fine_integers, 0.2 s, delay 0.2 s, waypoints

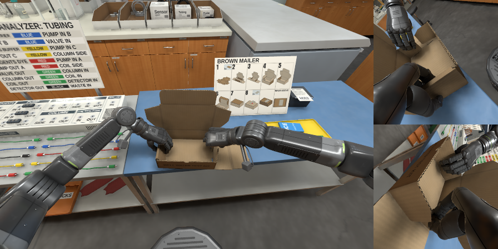R 469 -136 845, 48 -3 -88, 10 100 2, 0, tips 15 37 124, 22 49 125, 5 52 124, -12 51 122, -27 49 109. L 454 92 830, 0 -2 -100, 7 100 -2, 18, tips 16 -38 122, 21 -70 125, 4 -71 125, -12 -71 121, -27 -70 109. Base. Head -3 46. Camera 86 -4 1398, 67 -3 -74, -5 -100 0
46866,-13631,84470,1347,26386,-84,0,1534,3686,12409,2152,4893,12517,471,5161,12397,-1215,5124,12237,-2664,4904,10870,45413,9197,83030,-1156,-31364,251,1751,1623,-3811,12195,2078,-7034,12500,412,-7090,12498,-1215,-7093,12092,-2696,-6970,10902,0,0,0,-496,8010

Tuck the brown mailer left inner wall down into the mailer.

46841,-13693,84164,1409,26535,-83,0,1834,5486,11709,1906,3263,11720,471,4860,12197,-1234,4964,12135,-2480,4764,10817,45378,9187,83132,-1024,-31326,1089,0,1902,-6259,11014,2052,-5330,12003,468,-6281,12197,-1218,-6725,12112,-2717,-6753,10903,-28,-2,-1,-521,7996
